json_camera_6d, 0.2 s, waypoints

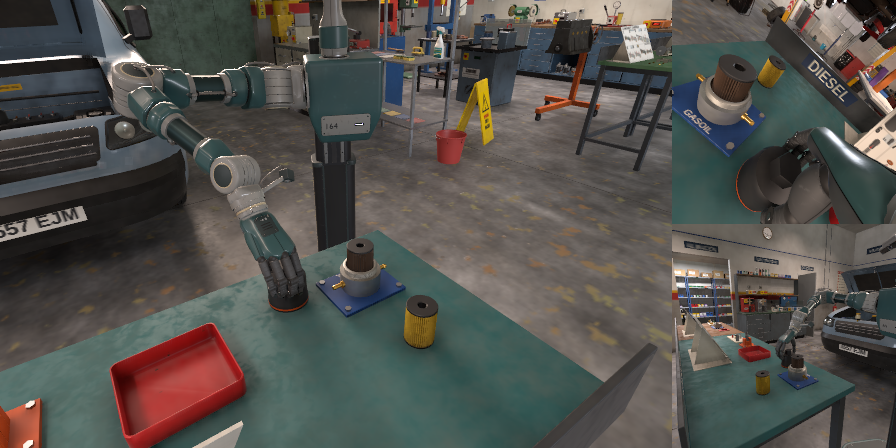R -105 108 771, 3 87 50, 64 37 -68, 75, tips 15 1 124, 22 93 125, 3 90 125, -13 84 122, -28 88 109. Base. Camera 531, -3 -87 -50
{"arm": {"position": [-0.105, 0.108, 0.771], "rotation": [0.771, -0.338, 0.540, 0.636, 0.368, -0.678], "gripper": 0.075, "thumb": [0.015, 0.001, 0.124], "index": [0.022, 0.093, 0.125], "middle": [0.003, 0.090, 0.125], "ring": [-0.013, 0.084, 0.122], "little": [-0.028, 0.088, 0.109]}, "base": [0.000, 0.000, 0.000]}

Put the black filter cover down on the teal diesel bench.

{"arm": {"position": [-0.106, 0.099, 0.766], "rotation": [0.772, -0.337, 0.540, 0.635, 0.370, -0.678], "gripper": 0.078, "thumb": [0.015, 0.000, 0.124], "index": [0.022, 0.096, 0.125], "middle": [0.003, 0.092, 0.125], "ring": [-0.013, 0.087, 0.122], "little": [-0.027, 0.088, 0.109]}, "base": [0.000, 0.000, 0.000]}
